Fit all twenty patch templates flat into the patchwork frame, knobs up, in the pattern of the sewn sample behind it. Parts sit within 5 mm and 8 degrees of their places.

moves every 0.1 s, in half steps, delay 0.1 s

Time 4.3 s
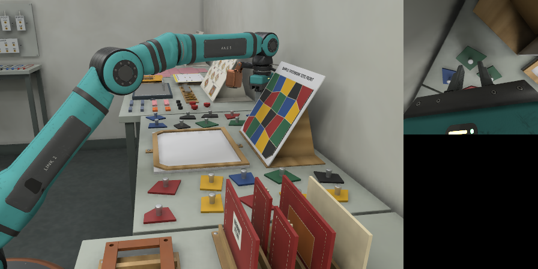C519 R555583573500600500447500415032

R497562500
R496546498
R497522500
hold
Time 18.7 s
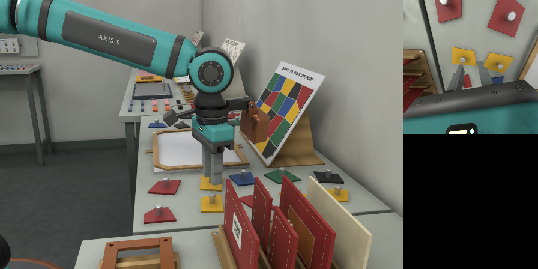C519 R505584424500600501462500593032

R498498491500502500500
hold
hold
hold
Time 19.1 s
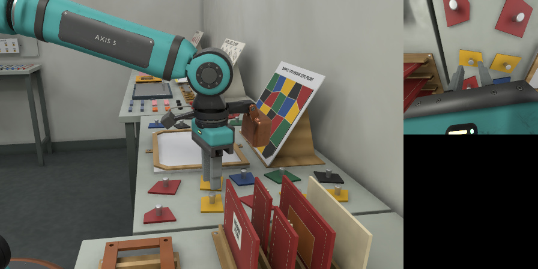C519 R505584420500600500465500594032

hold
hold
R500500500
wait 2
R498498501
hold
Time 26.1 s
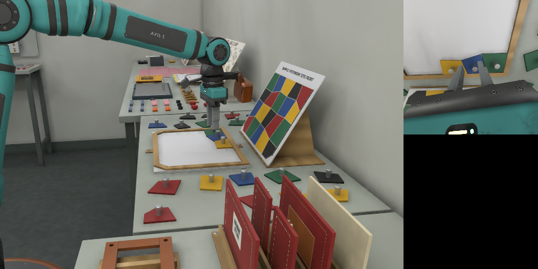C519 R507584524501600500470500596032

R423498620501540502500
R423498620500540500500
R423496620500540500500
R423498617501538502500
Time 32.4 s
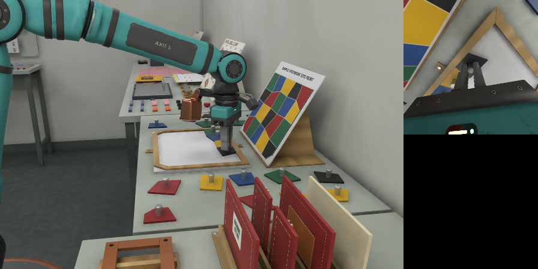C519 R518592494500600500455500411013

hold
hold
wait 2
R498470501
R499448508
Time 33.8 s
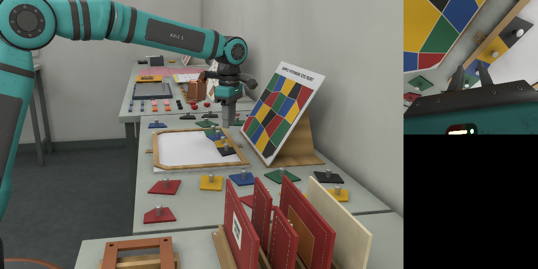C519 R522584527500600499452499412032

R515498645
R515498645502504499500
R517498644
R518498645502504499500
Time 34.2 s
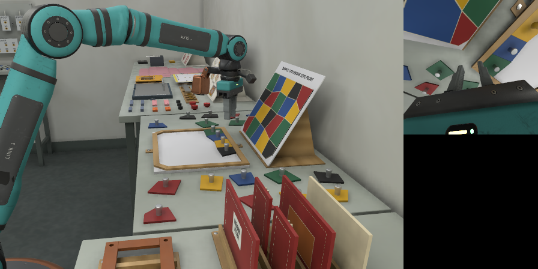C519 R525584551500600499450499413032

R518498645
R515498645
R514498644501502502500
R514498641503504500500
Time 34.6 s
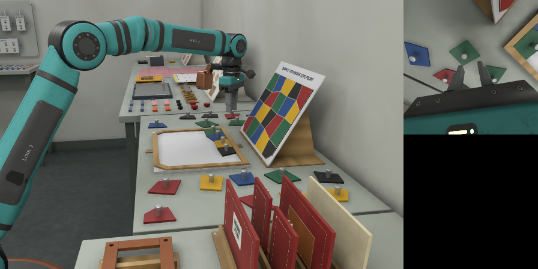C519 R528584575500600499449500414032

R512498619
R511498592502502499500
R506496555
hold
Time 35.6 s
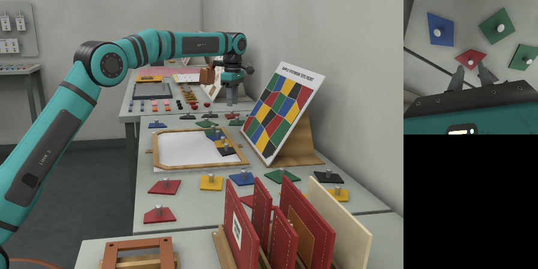C519 R530584597500600500447500415032

R499552498
R499560498
R499546498
hold
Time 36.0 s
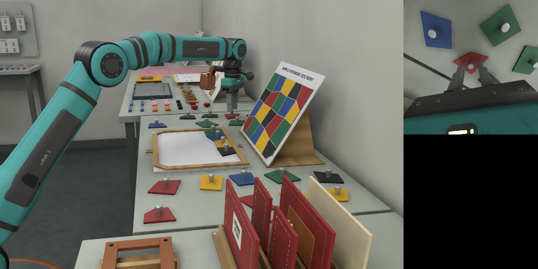C519 R530591597500600500447500415032

R497506500
R497500500
R497498500500500500468
hold
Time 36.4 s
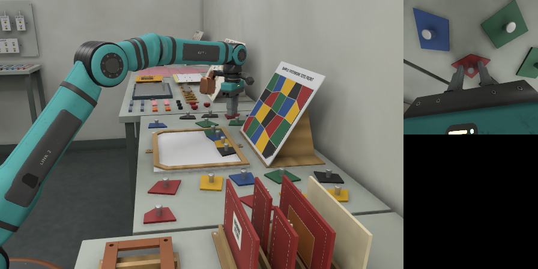C519 R530594597500600500447500415032

hold
hold
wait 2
R496470493
R492444484502506499500
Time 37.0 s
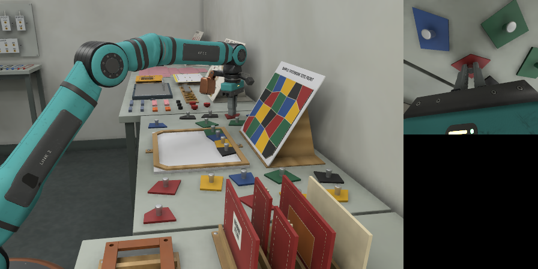C519 R530594597500600500447500415013

R479428452502530499500
R467434419500560500500
R455454385500586500500
R448472367500602500500
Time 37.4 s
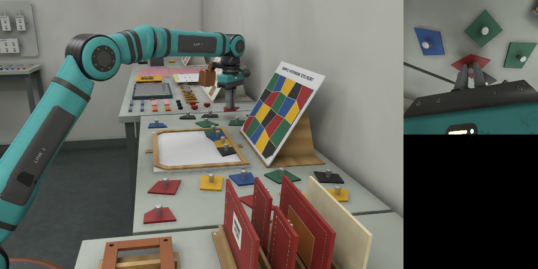C519 R527584589500600500431500428013

R442486359500608500500
R442492356500612500500
R445496354500612500500
R451496352500612500500
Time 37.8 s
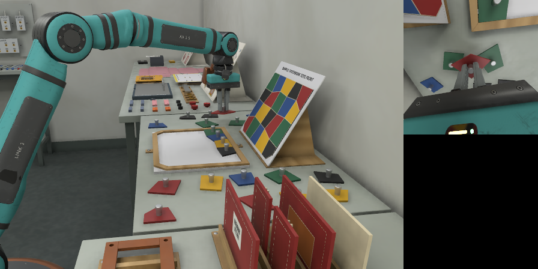C519 R518582566500600500402500481013

R460496350500612500500
R467496349500614500500
R474498348498614501500
R483496346498612501500
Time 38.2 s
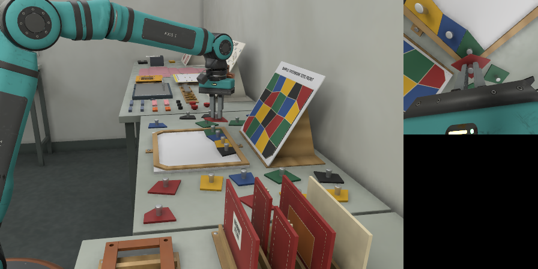C519 R513582544500600500407500537013

R493496346498612501500
R503496345499612498500
R514496346499612498500
R525498348497612500500
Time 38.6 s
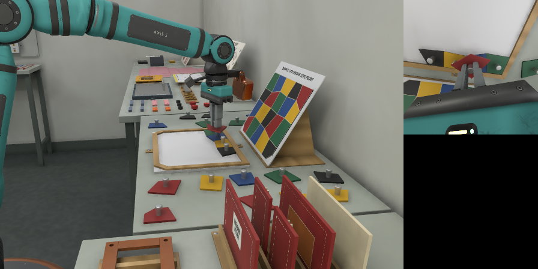C519 R511582516500600500456499590013

R531496348498612501500
R533500351498610501500
R529504362497602500500
R526514383497586500500
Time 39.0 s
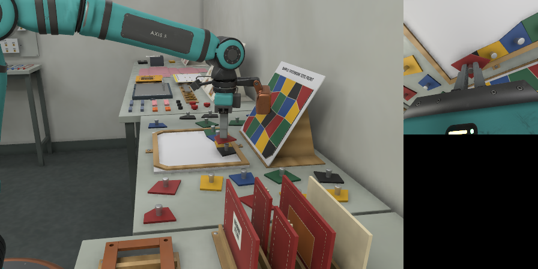C519 R516582491499600501519499598013

R516526422497556500500
R508534460499528498500
R503532487
R500524497499502498500
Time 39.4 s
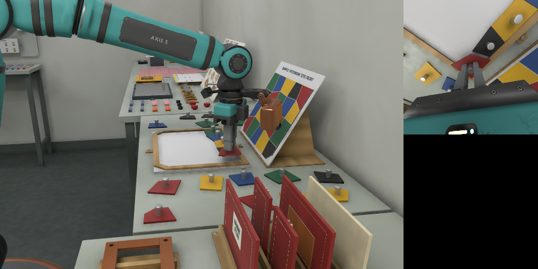C519 R519587479499600500549500587013

hold
hold
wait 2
R499506498
R499512498
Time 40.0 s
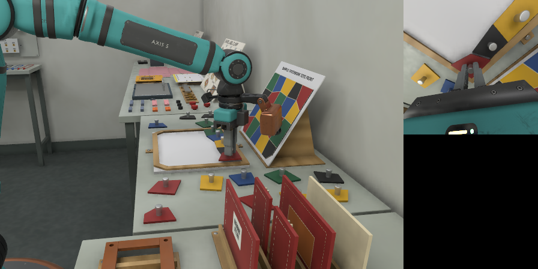C519 R519590479500600500549500587013

R500514497
R502508496
R500504497
R499500498500502500519
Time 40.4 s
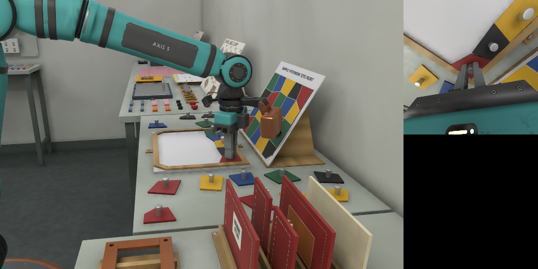C519 R520592479500600500549500587013

R499500498
hold
hold
hold
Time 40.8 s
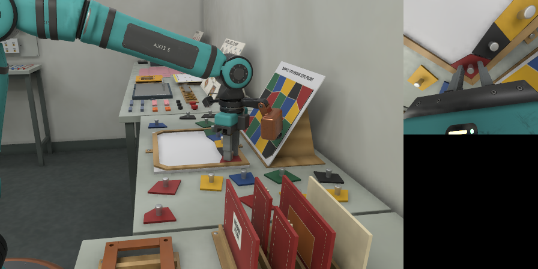C519 R520592479500600500550500587032

hold
R497470500
R498446507
R494440546502498499500
R491454590
R486478628500496500500
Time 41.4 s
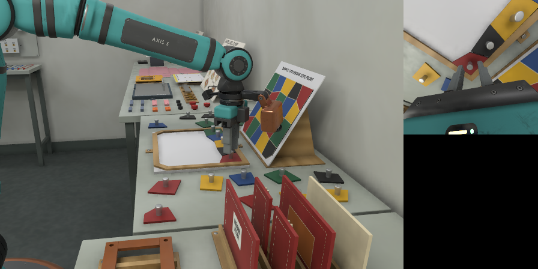C519 R520586480500600500550500587032

R485490646
R485496652
R484496655503496500500
R483498653
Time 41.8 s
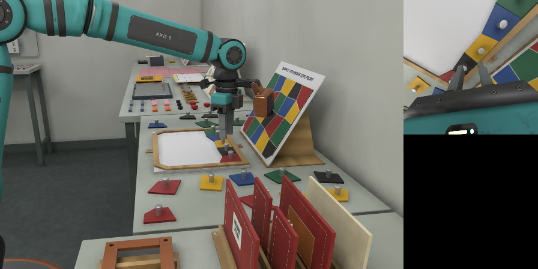C519 R518584503500600499548501588032

R483498653503496500500
R483498653
R484498655500496500500
R484498655
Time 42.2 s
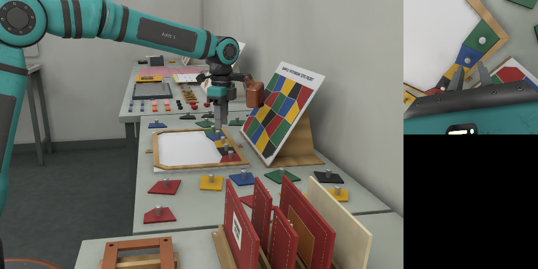C519 R515584528500600500546500589032

R484498655
R483498653503498500500
R483498653503496500500
R483498653
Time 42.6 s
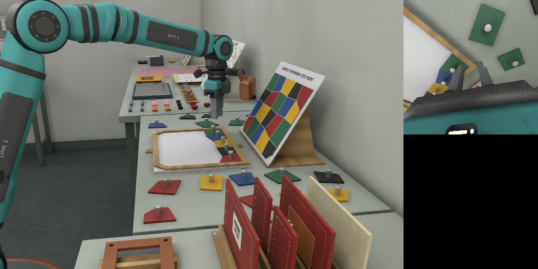C519 R513584551500600499545501589032

R484498655
R485498652502496499500
R483498643
R485498621
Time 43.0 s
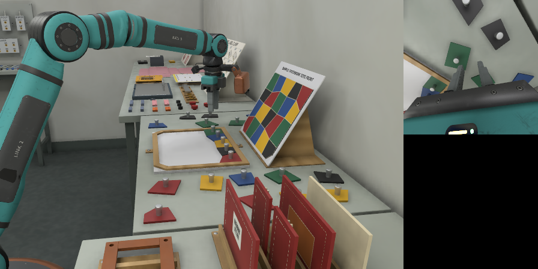C519 R510584580500600500543500590032

R488498593501498502500
R493498555
R497496525
hold
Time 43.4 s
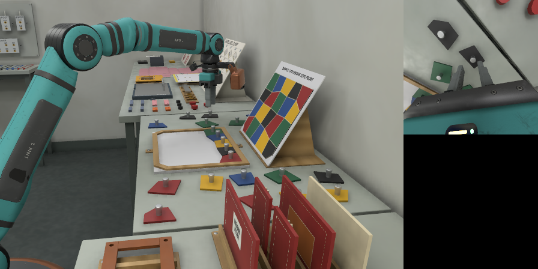C519 R509584597500600500542500591032

hold
hold
hold
R497526500
R496552498
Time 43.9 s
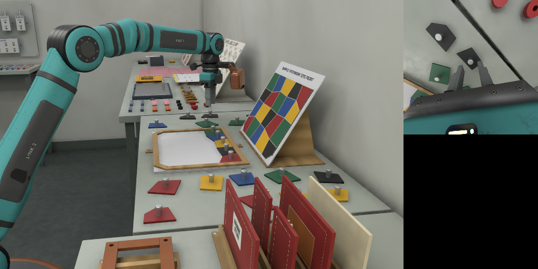C519 R509584598500600500542500591032

R496562498
R499546498
R497522497
hold
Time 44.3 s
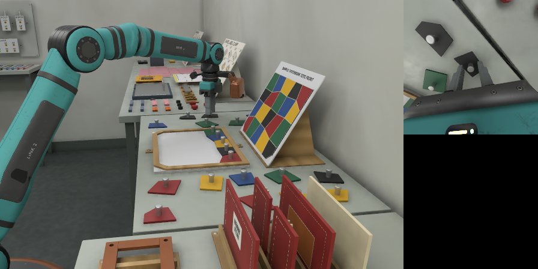C519 R509593598499600500542500591032

hold
R497496500502500499468
hold
hold
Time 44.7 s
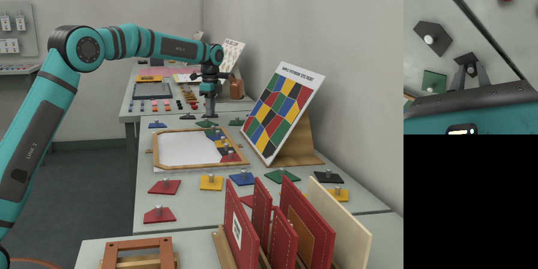C519 R509594598500600500542500591026

hold
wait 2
R498470494499498498500
R496446483497492500500
R489430452497468500500
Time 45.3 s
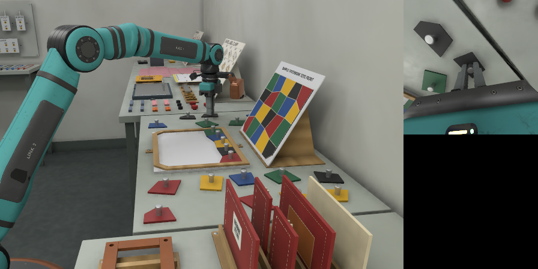C519 R509592598500600500541500591013

R484434417500442500500
R479454388500418500500
R477470374500406500500
R473486369500400500500
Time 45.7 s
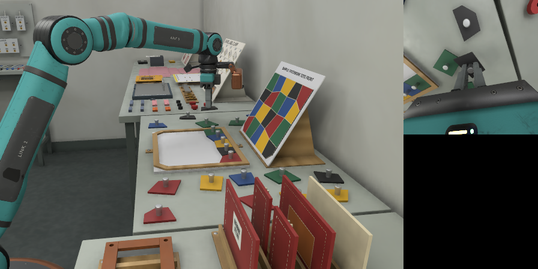C519 R506583585500600500509500600013

R473494369500398500500
R473496369500398500500
R473496369500398500500
R473496369500398500500
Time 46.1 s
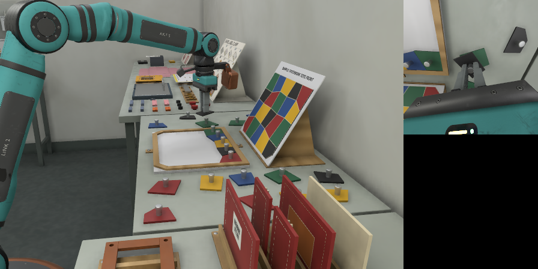C519 R502582564500600500453500588013

R475498371500400500500
R477506380500406500500
R479514393499418498500
R485528427497444500500
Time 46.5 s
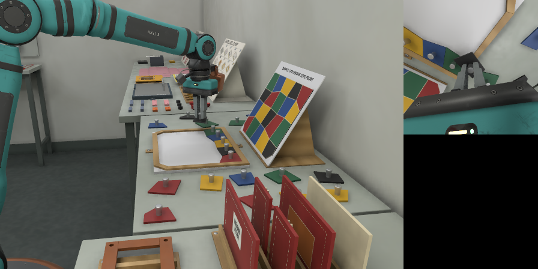C519 R499583543500600500413500549013

R491534461
R496532488498490501500
R499522498
R499510498
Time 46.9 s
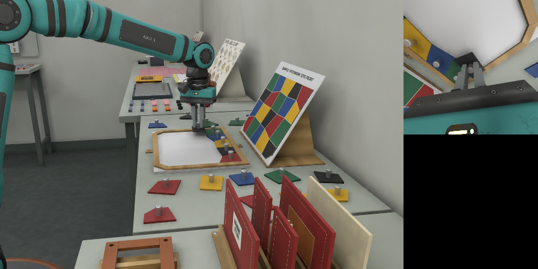C519 R497588536500600499405500532013

hold
hold
hold
R496504498
R496512498
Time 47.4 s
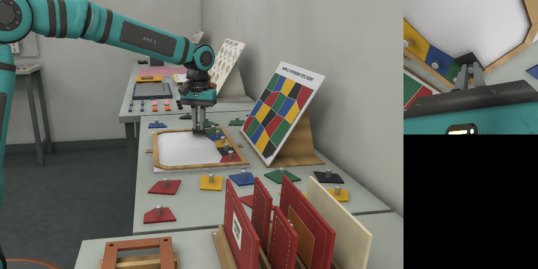C519 R497590536500600500405500532013

R497512500
R501508502
R501502502
R500500500502500499519
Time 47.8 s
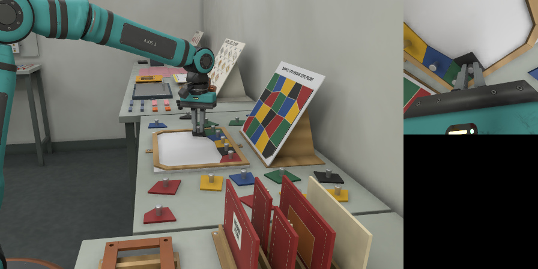C519 R497592536500600499405500532013

hold
hold
hold
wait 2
R499470498
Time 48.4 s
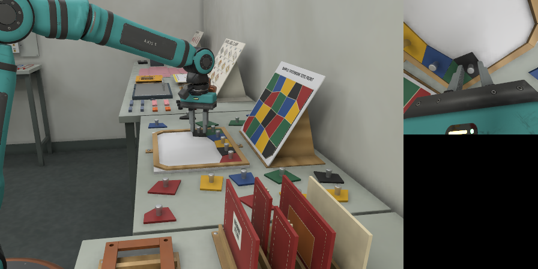C519 R498592536500600500405500532032

R500446490500502500500
R510440453500518500500
R522456410500534500500
R534478374500550500500
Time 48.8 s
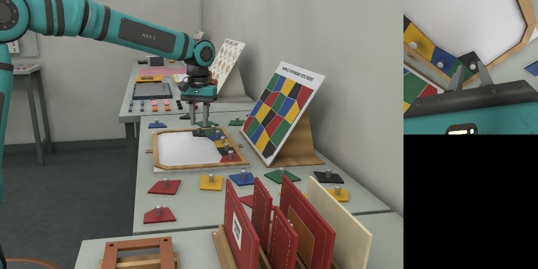C519 R498585533500600500407500537032

R537490359500558500500
R537496353500562500500
R538498350499562498500
R539498349499562498500
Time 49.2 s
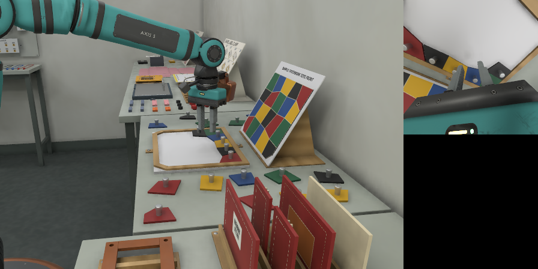C519 R505583510500600501424499565032

R539498349497562500500
R539498349497562500500
R539500352497562500500
R538500350499562498500
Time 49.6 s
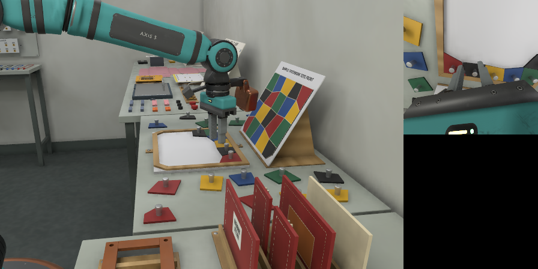C519 R512584486500600500451500587032

R538498350499564498500
R539498349499564498500
R541498351499562498500
R541500351497562500500
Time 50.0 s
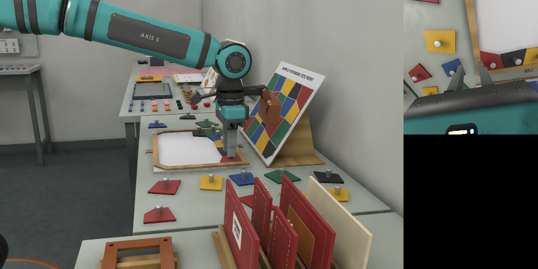C519 R518584461500600501486499599032

R539500349497562500500
R539498352497562500500
R537498359499558498500
R531498379499550498500
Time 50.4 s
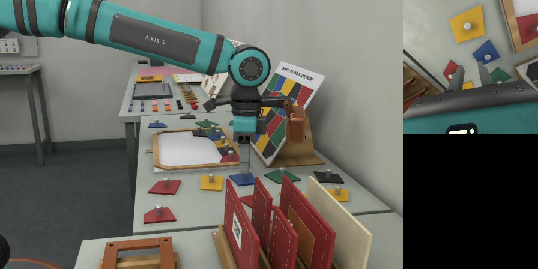C519 R525584437500600500521500598032

R524500406499538498500
R514498442497524500500
hold
hold
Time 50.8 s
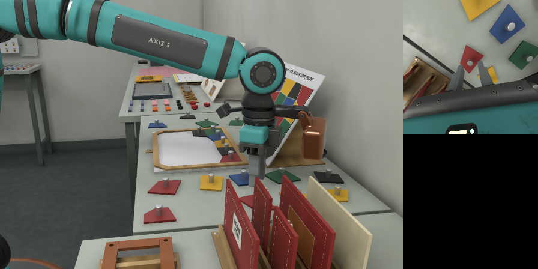C519 R529584423500600500540500591032

R499498498500500500500
hold
hold
hold
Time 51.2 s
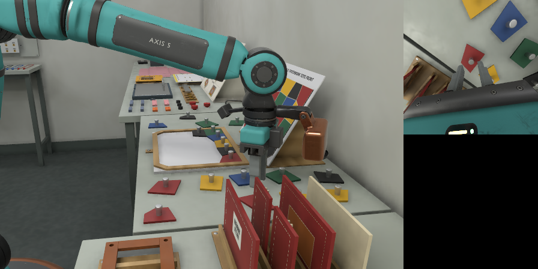C519 R529584422500600500542500591032

hold
hold
R498498501
R500498503
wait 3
R497526500
